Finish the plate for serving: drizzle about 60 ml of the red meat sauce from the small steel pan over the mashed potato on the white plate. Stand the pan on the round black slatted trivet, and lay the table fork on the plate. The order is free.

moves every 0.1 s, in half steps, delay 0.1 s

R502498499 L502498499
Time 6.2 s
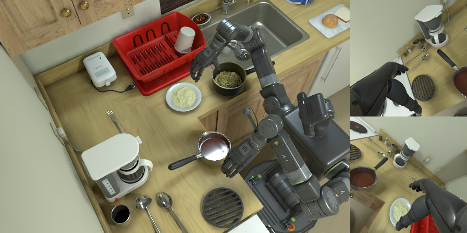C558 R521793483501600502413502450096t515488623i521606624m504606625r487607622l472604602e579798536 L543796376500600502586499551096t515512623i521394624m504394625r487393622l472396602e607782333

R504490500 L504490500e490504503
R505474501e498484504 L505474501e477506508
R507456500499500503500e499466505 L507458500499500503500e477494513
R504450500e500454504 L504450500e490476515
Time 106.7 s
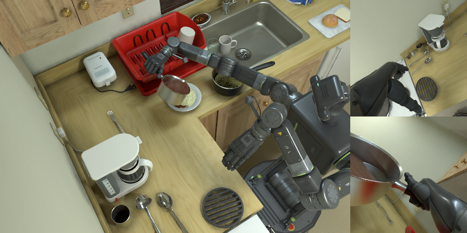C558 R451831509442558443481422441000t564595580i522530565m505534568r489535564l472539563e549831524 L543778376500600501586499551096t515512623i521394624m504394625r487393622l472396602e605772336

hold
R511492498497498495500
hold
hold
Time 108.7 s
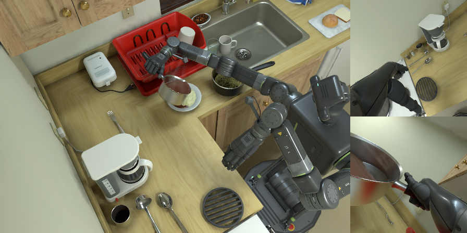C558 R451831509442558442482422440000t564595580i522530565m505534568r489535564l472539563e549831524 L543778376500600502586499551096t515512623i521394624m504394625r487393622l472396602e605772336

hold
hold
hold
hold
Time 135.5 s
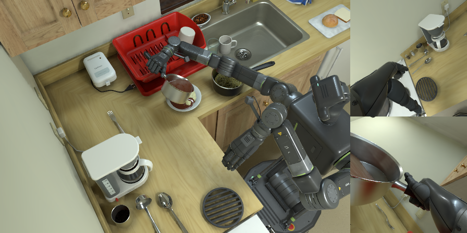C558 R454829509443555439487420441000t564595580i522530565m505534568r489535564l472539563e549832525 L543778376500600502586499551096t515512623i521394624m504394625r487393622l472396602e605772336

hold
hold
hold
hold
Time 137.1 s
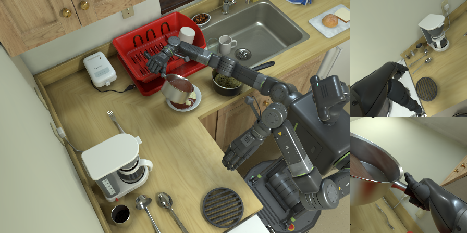C558 R454829509443555439487420441000t564595580i522530565m505534568r489535564l472539563e549832525 L543778376500600502586499551096t515512623i521394624m504394625r487393622l472396602e605772336

hold
hold
hold
hold
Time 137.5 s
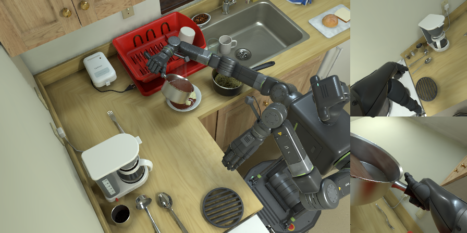C558 R454829509443555439487420441000t564595580i522530565m505534568r489535564l472539563e549832525 L543778376500600502586499551096t515512623i521394624m504394625r487393622l472396602e605772336

hold
hold
hold
hold
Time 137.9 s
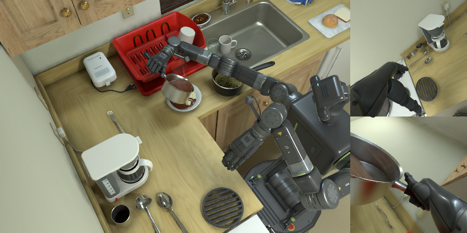C558 R454829509443555439487420441000t564595580i522530565m505534568r489535564l472539563e549832525 L543778376500600502586499551096t515512623i521394624m504394625r487393622l472396602e605772336

hold
hold
hold
hold
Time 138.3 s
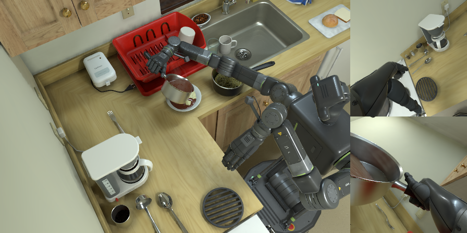C558 R454829509443555439487420441000t564595580i522530565m505534568r489535564l472539563e549832525 L543778376500600502586499551096t515512623i521394624m504394625r487393622l472396602e605772336

hold
hold
hold
hold
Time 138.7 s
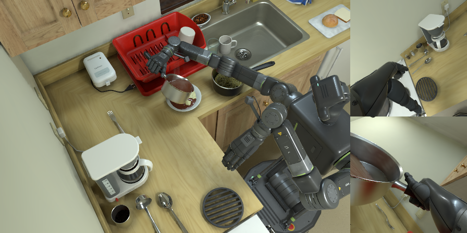C558 R454829509443555439487420441000t564595580i522530565m505534568r489535564l472539563e549832525 L543778376500600502586499551096t515512623i521394624m504394625r487393622l472396602e605772336

hold
hold
hold
hold
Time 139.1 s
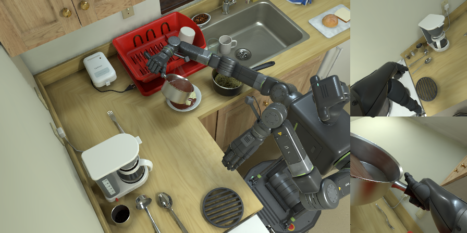C558 R454829509443555439487420441000t564595580i522530565m505534568r489535564l472539563e549832525 L543778376500600502586499551096t515512623i521394624m504394625r487393622l472396602e605772336

hold
hold
hold
hold
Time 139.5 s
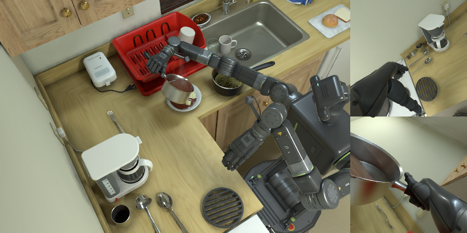C558 R454829509443555439487420441000t564595580i522530565m505534568r489535564l472539563e549832525 L543778376500600502586499551096t515512623i521394624m504394625r487393622l472396602e605772336

hold
hold
hold
hold
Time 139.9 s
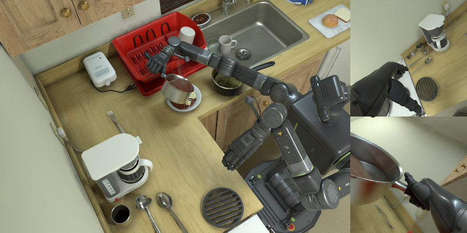C558 R454829509443555439487420441000t564595580i522530565m505534568r489535564l472539563e549832525 L543778376500600502586499551096t515512623i521394624m504394625r487393622l472396602e605772336

hold
hold
hold
hold
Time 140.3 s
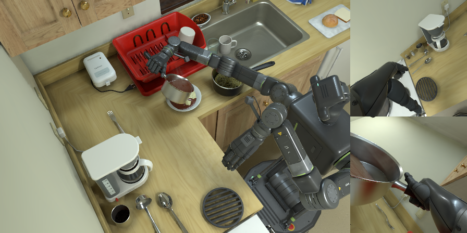C558 R454829509443555439487420441000t564595580i522530565m505534568r489535564l472539563e549832525 L543778376500600502586499551096t515512623i521394624m504394625r487393622l472396602e605772336

hold
hold
hold
hold
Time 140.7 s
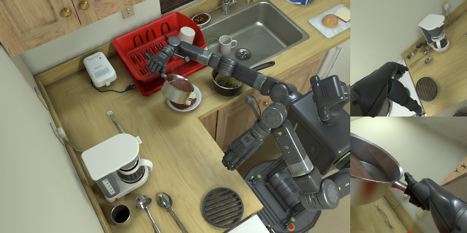C558 R454829509443555439487420441000t564595580i522530565m505534568r489535564l472539563e549832525 L543778376500600502586499551096t515512623i521394624m504394625r487393622l472396602e605772336

hold
hold
hold
hold
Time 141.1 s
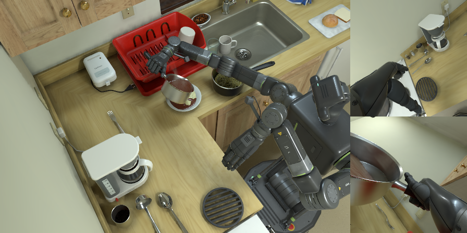C558 R454829509443555439487420441000t564595580i522530565m505534568r489535564l472539563e549832525 L543778376500600502586499551096t515512623i521394624m504394625r487393622l472396602e605772336

hold
hold
hold
hold
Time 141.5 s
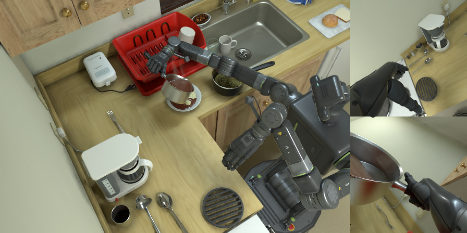C558 R454829509443555439487420441000t564595580i522530565m505534568r489535564l472539563e549832525 L543778376500600502586499551096t515512623i521394624m504394625r487393622l472396602e605772336

hold
hold
hold
hold
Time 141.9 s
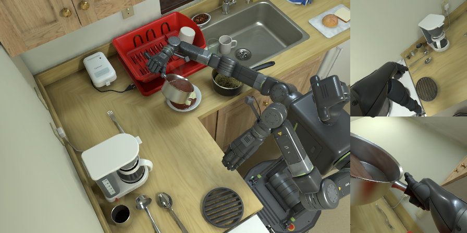C558 R454829509443555439487420441000t564595580i522530565m505534568r489535564l472539563e549832525 L543778376500600502586499551096t515512623i521394624m504394625r487393622l472396602e605772336

hold
hold
hold
hold
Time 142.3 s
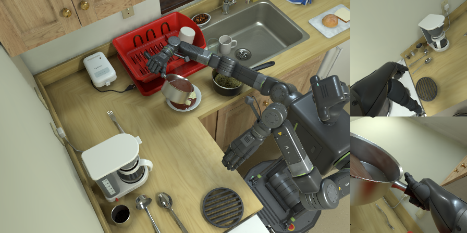C558 R454829509443555439487420441000t564595580i522530565m505534568r489535564l472539563e549832525 L543778376500600502586499551096t515512623i521394624m504394625r487393622l472396602e605772336

hold
hold
hold
hold
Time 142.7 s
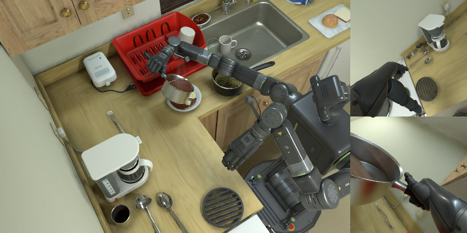C558 R454829509443555439487420441000t564595580i522530565m505534568r489535564l472539563e549832525 L543778376500600502586499551096t515512623i521394624m504394625r487393622l472396602e605772336

hold
hold
hold
hold
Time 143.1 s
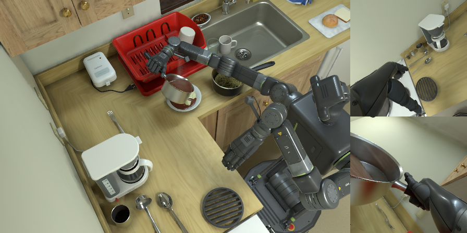C558 R454829509443555439487420441000t564595580i522530565m505534568r489535564l472539563e549832525 L543778376500600502586499551096t515512623i521394624m504394625r487393622l472396602e605772336

hold
hold
hold
hold
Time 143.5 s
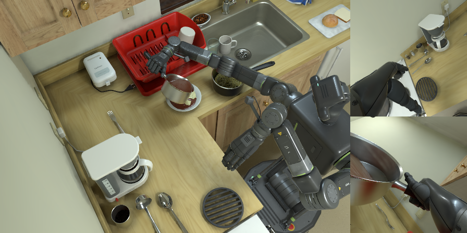C558 R454829509443555439487420441000t564595580i522530565m505534568r489535564l472539563e549832525 L543778376500600502586499551096t515512623i521394624m504394625r487393622l472396602e605772336

hold
hold
hold
hold
